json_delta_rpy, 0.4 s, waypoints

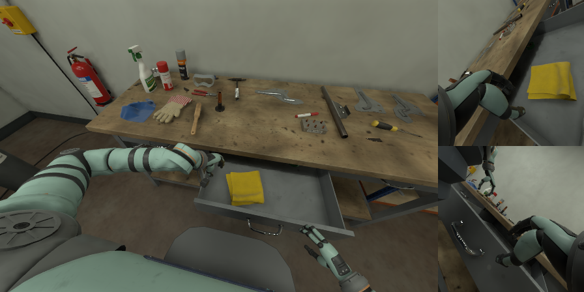R 212 -240 138, 50 39 -77, 68 37 63, 46, tips 12 10 104, 18 68 106, 3 69 105. L 373 93 192, 0 -9 -100, -87 50 -4, 40, tips 13 -13 104, 18 -66 105, 4 -66 105. Base. Head 12 48. Camera 91 16 702, 62 14 -78, 21 -98 -1

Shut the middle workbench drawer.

{"right": {"position": {"x": -4.1, "y": -3.1, "z": -72.5}, "rotation": {"roll": 1.1, "pitch": -8.7, "yaw": 2.0}, "index": {"index_x": 0.0, "index_y": -0.1, "index_z": 0.0}, "middle": {"middle_x": -0.1, "middle_y": 0.0, "middle_z": 0.1}}, "left": {"position": {"x": 1.0, "y": 0.3, "z": -0.5}, "rotation": {"roll": 0.0, "pitch": 0.1, "yaw": 0.0}, "thumb": {"thumb_x": 0.1, "thumb_y": 0.1, "thumb_z": 0.0}, "index": {"index_x": 0.0, "index_y": -0.1, "index_z": 0.0}, "middle": {"middle_x": 0.0, "middle_y": -0.1, "middle_z": 0.0}}, "base": {"forward": -0.1, "left": 0.0, "turn_left": 0.0}, "head": {"pan": 0.1, "tilt": -0.1}}
